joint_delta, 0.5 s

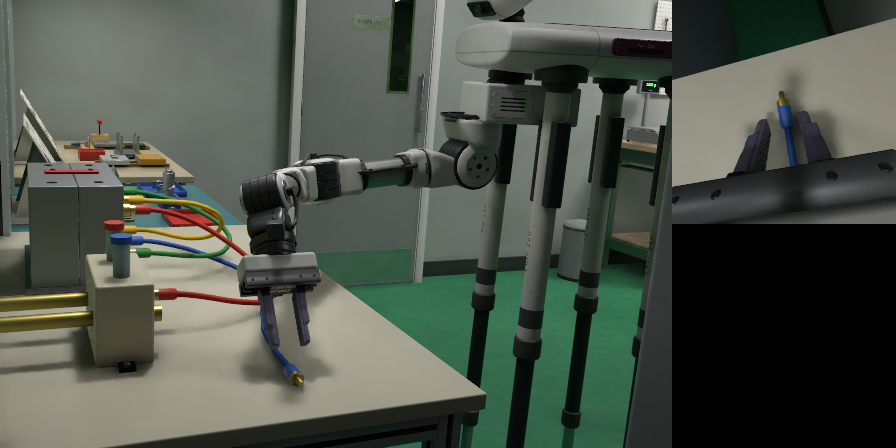R joints -14 84 -82 66 -80 62 -31, 645 595 904, -18 59 -79, 96 27 -1, 33. Torso joints 611. Base. Camera 698 1577 1281, -11 -97 -21, -99 10 6

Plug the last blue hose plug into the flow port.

R492492495490495491497500 B500500500
